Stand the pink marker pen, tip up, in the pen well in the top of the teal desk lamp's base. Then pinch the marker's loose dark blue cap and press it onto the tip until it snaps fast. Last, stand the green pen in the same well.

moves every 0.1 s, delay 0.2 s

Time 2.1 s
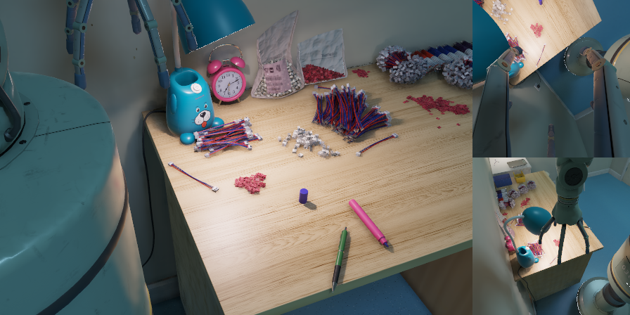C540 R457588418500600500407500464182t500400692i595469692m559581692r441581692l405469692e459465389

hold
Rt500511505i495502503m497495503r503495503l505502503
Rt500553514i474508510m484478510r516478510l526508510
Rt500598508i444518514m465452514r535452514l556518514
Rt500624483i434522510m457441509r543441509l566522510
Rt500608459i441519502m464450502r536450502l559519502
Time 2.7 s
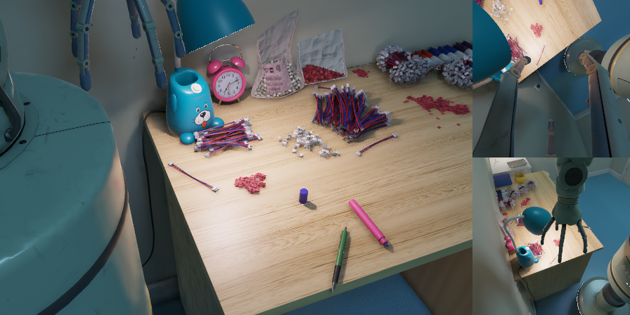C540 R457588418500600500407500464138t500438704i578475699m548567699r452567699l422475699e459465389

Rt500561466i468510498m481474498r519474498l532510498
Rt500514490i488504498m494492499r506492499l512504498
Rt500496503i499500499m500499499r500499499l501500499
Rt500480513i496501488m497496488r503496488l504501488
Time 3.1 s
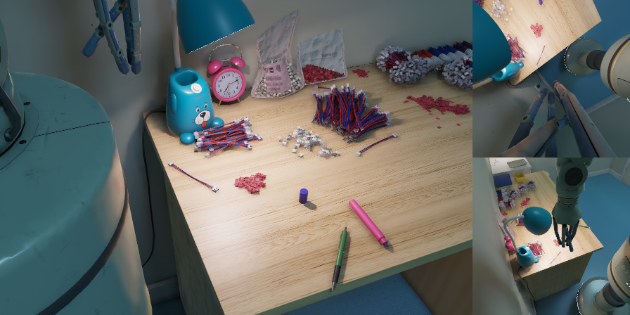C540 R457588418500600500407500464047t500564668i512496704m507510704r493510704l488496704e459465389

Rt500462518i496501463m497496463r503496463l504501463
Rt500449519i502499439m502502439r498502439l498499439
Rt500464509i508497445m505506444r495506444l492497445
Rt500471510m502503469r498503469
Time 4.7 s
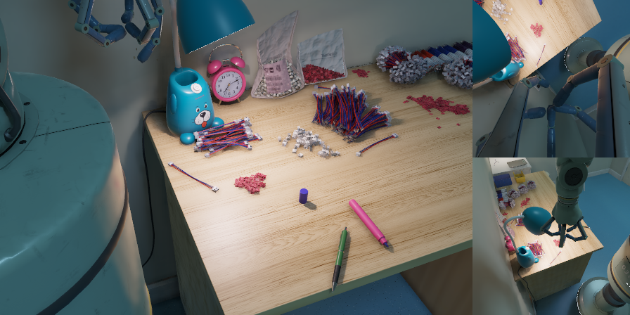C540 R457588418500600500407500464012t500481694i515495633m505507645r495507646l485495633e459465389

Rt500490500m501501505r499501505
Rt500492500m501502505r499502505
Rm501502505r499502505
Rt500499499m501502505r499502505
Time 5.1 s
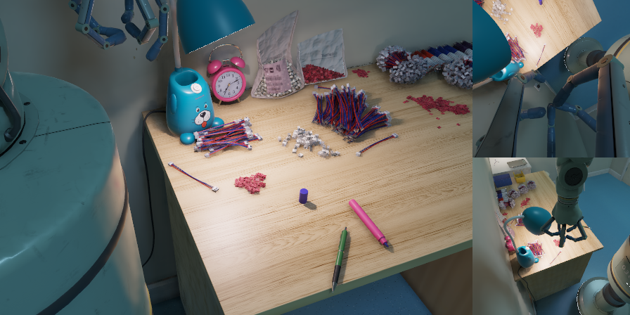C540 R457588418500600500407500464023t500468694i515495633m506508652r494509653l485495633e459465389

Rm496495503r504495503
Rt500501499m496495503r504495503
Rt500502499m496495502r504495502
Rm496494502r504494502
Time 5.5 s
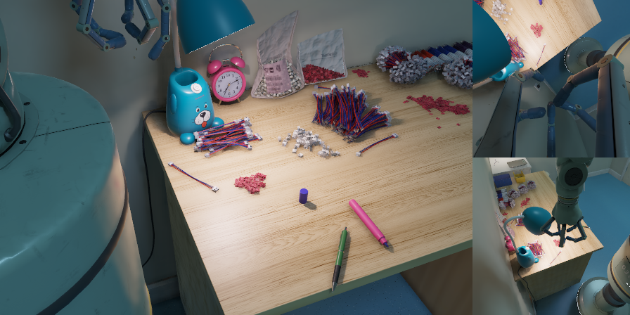C540 R457588418500600500407500464023t500465693i515495633m505507658r494508659l485495633e459465389

Rt500502499m496494502r504494502
Rt500502499m496494502r504494502
Rm497496503r503496503
Rt500502499m498497503r502497503
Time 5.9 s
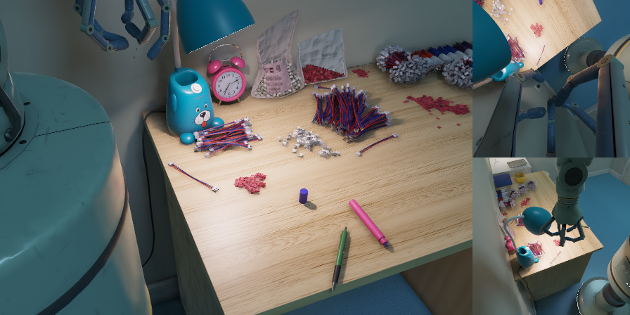C540 R457588418500600500407500464018t500468692i515495633m504505664r496506665l485495633e459465389

Rm499499504r501498503
Rt500502499m500500504r501499504
Rm500501504r500500504
Rt500502499m501501504r499501504
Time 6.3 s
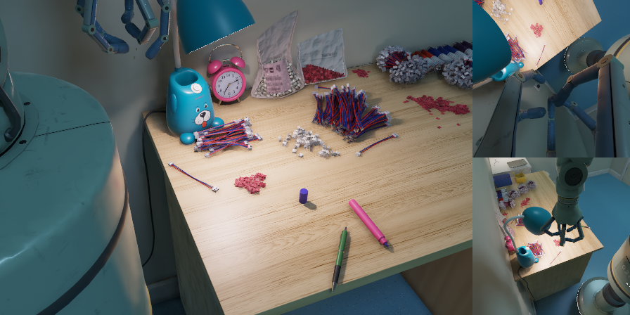C540 R457588418500600500407500464018t500470691i515495633m504506671r495507672l485495633e459465389

Rm501502504r499502504
Rt500495500m499498503r502498503
Rt500491500m498497502r503496502
Rt500497499m498498503r502498503
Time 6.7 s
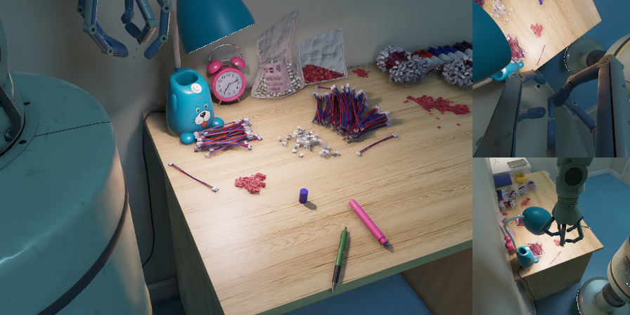C540 R457588418500600500407500464020t500472690i515495633m506508677r494509678l485495633e459465389

Rt500513498m500500503r500500503
Rt500515498m501501504r499502504
Rt500511498m502502504r498503504
Rm502503504r498503504
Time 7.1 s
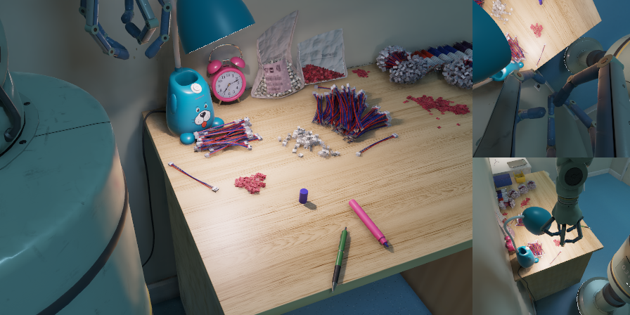C540 R457588418500600500407500464017t500475689i515495633m505507681r494508682l485495633e459465389

Rm503504504r497504504
Rt500501499m503504504r497504504
Rm503504504r497504504
Rm503504504r498503503
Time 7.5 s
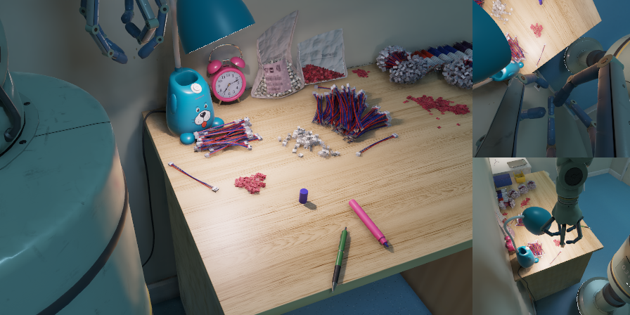C540 R457588418500600500407500464020t500481687i515495633m508511687r491512688l485495633e459465389

Rt500500499
hold
Rt500504498
Rt500506500
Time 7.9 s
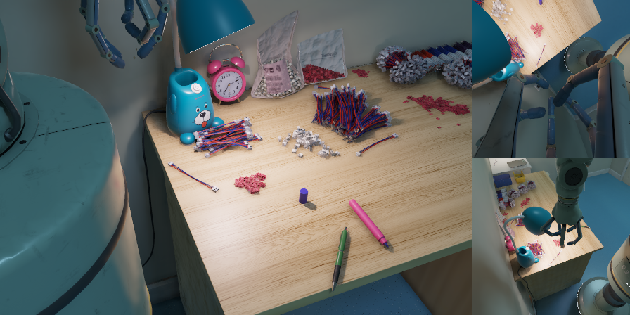C540 R457588418500600500407500464026t500482686i515495633m512516692r488516692l485495633e459465389

Rt500500504
Rt500494506
hold
hold
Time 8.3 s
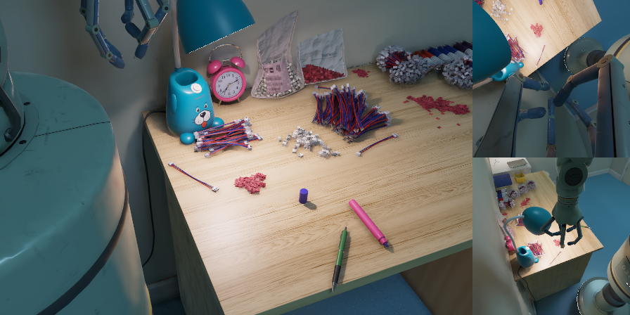C540 R457588418500600500407500464025t500484688i515495633m512516692r488516692l485495633e459465389

hold
hold
hold
hold
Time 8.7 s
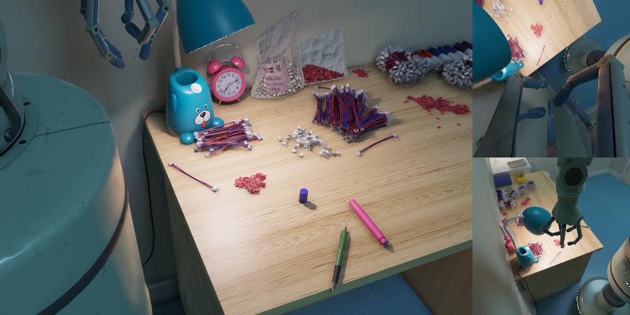C540 R457588418500600500407500464028t500480691i515495633m512516692r488516692l485495633e459465389

hold
R505500498
R512501495
R524501490
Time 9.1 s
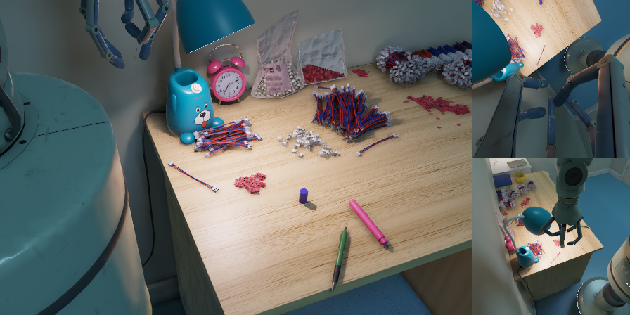C540 R457588418500600500407500464028t500480691i515495633m512516692r488516692l485495633e459465389

R534502486
R544502482500501500500
R552503480
R557503479
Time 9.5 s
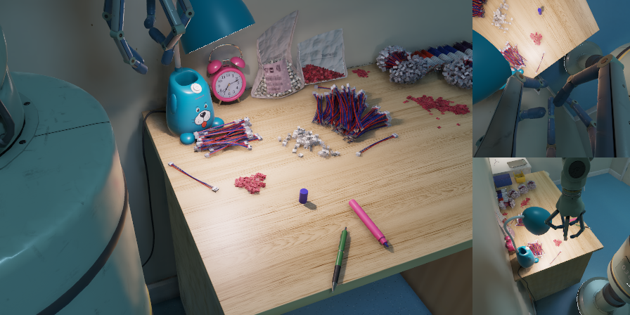C540 R468588413500600500407500464028t500480691i515495633m512516692r488516692l485495633e466465385

R558503479500501499500
R558503479
R558503480499501499500
R558503481499501499500
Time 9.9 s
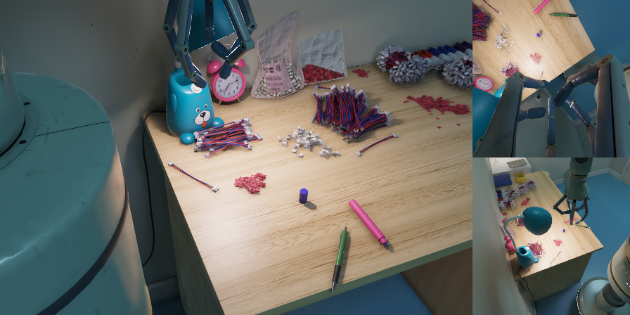C540 R492590405499600501406499466028t500480691i515495633m512516692r488516692l485495633e484468375

R559503483
R558503483
R559503485499501498500
R558503486
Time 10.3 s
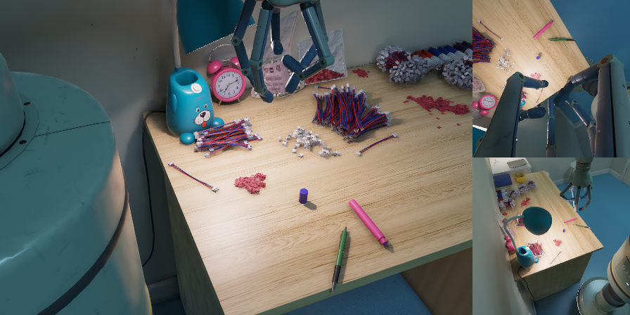C540 R516591397499600501406499467028t500480691i515495633m512516692r488516692l485495633e499474365

R556502488
R553503489
R550503490499501498500
R543502492
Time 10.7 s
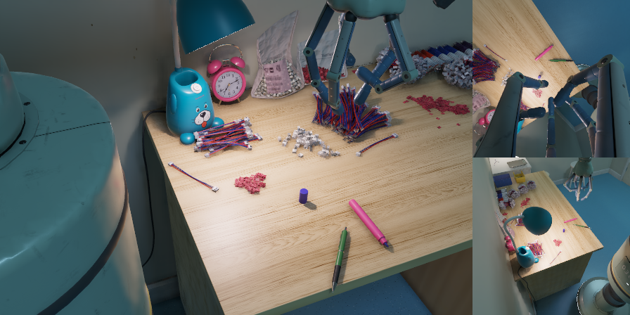C540 R540592391498600501405498468028t500480691i515495633m512516692r488516692l485495633e509481362

R535501495499500497500e515508514
R525500499e517496508
R515501499499500498500e515491503
R505502498e509494500
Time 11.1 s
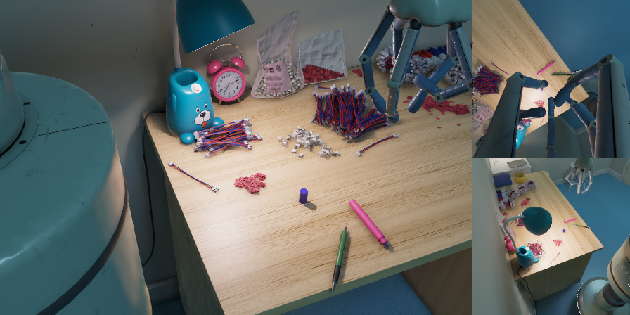C540 R557592387499600501405499468028t500480691i515495633m512516692r488516692l485495633e516488367

Re503495498
hold
R501500501
hold
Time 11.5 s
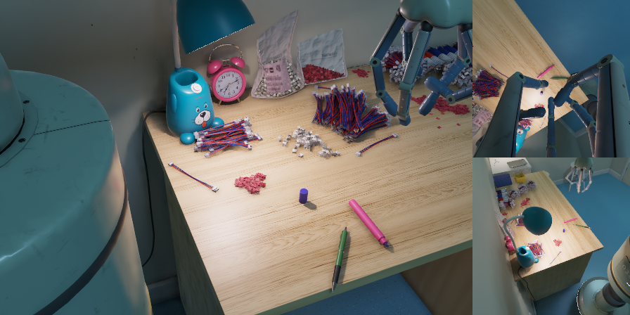C540 R559593387500600500405500469028t500480691i515495633m512516692r488516692l485495633e520485368

hold
R500500500
R500501500
R500504500e501503500
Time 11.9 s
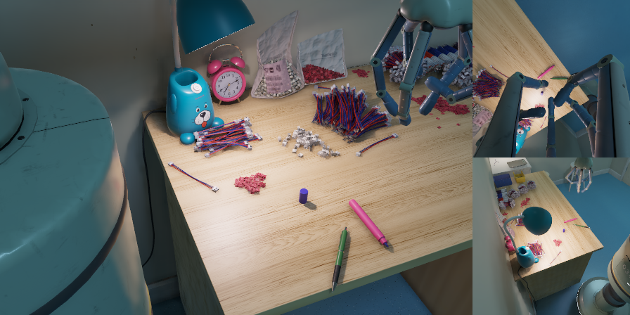C540 R559593387500600500405500469028t500480691i515495633m512516692r488516692l485495633e520485368

R500509500e501507500
R500515500e500515500
R499520500e501519500
R499524500e502523501
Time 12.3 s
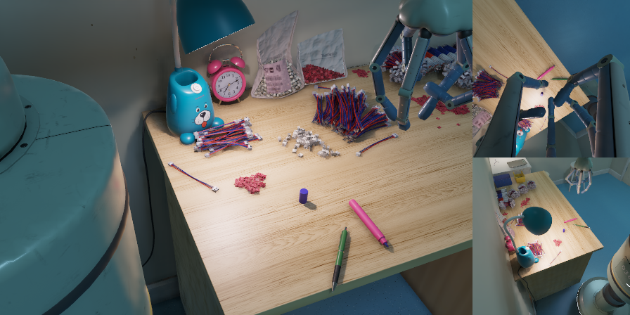C540 R559596387501600500405500469028t500480691i515495633m512516692r488516692l485495633e520486368

R500526500e502524501
R500525501e501524501
R500523500e500523500
R499521499e500521499
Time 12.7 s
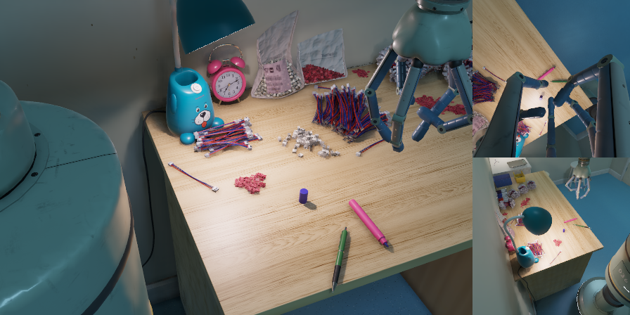C540 R559606387500600500405500469028t500480691i515495633m512516692r488516692l485495633e521496368

R499522500e500521500
R500519500e500519500
R500518500e500519500
R500518499e500518499
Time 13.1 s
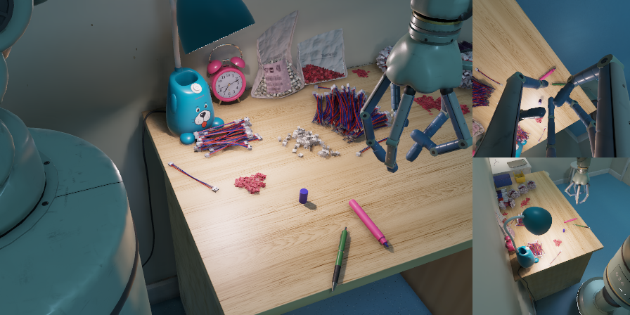C540 R559615387500600500405500469028t500480691i515495633m512516692r488516692l485495633e521505368

R500521500e500520500
R500521500e501520500
R499521500e500522500
R500522499e499523499
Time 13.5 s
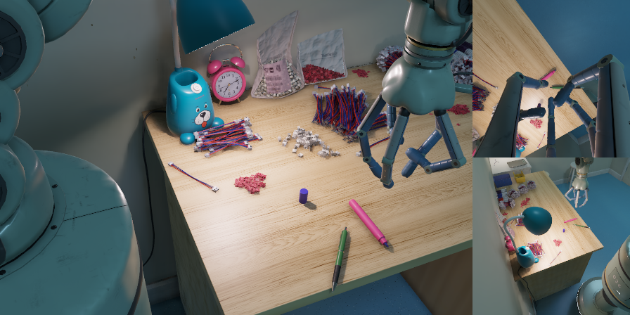C540 R559623387500600500405500469028t500480691i515495633m512516692r488516692l485495633e521513368

R500522501e500523500
R500524500e501523501
R500520500e500520500
R500518500e500519500
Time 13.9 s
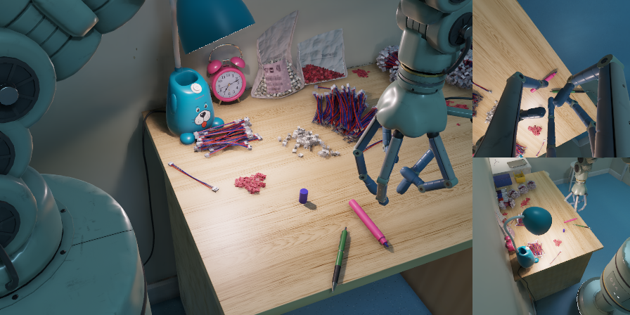C540 R559632387500600500405500469028t500480691i515495633m512516692r488516692l485495633e521522368

R500518499e501519500
R500521500e500521500
R500522500e500522500
R500522501e500523500
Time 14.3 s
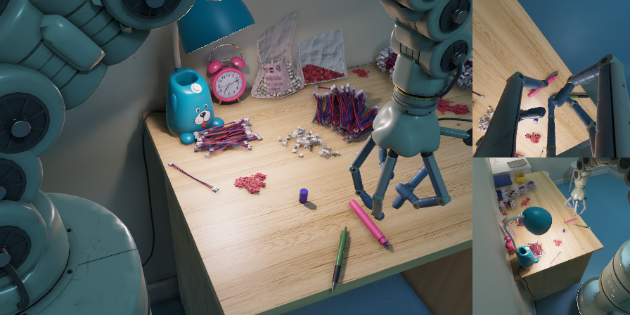C540 R559641387500600500405500469028t500480691i515495633m512516692r488516692l485495633e521530368

R500520500e499521499
R500516500e498518499
R500510500e500512500
hold
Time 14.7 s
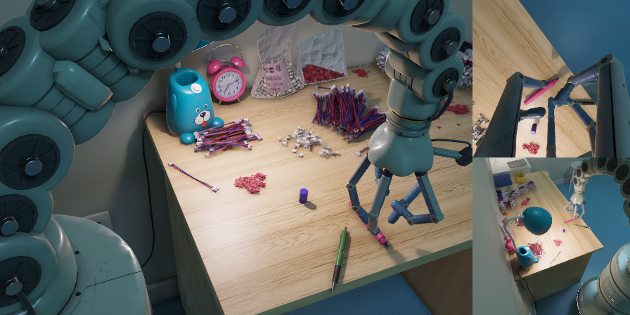C540 R559650387500600500405500469028t500480691i515495633m512516692r488516692l485495633e521540368

hold
R500501500
hold
hold
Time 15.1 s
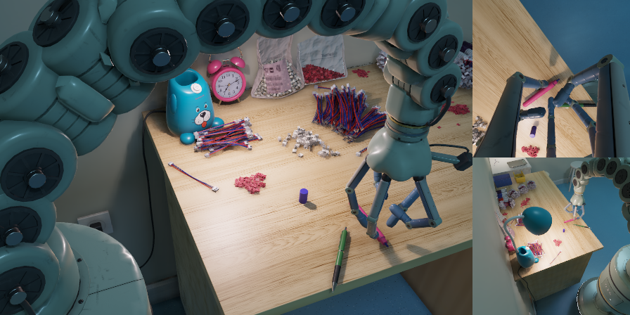C540 R559651387500600500405500469028t500480691i515495633m512516692r488516692l485495633e520542368

hold
R500501500
R501503499500501500500
R502505499
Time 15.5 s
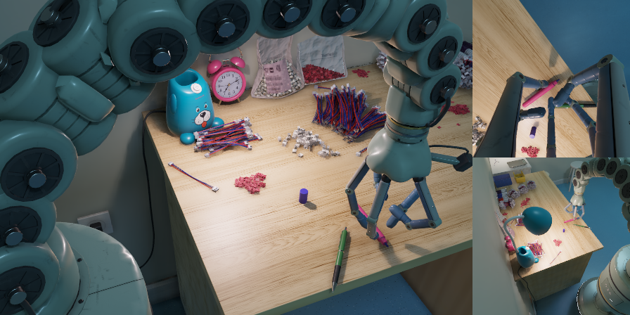C540 R559651387500600500405500469028t500480691i515495633m512516692r488516692l485495633e520543368

R502506499500501500500
R501506500500501500500
R501506500
R500506500
